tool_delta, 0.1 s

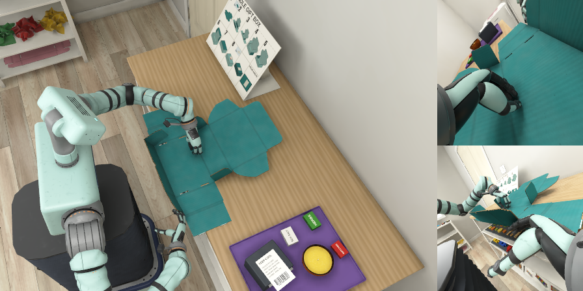R -178 1346 530, -67 35 66, 69 -4 73, 80, tips 13 -13 102, 18 80 105, 3 80 105. L -90 1348 828, -6 100 -3, -59 -1 81, 8, tips 13 -24 104, 18 -43 103, 4 -46 103. Base. Camera 2202, 1 84 54, 100 -1 0

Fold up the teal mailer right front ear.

R504522494497505506481t500511503i500489500m500488500 L499499510501501500492t500492498i500500500m500499501 B500500500
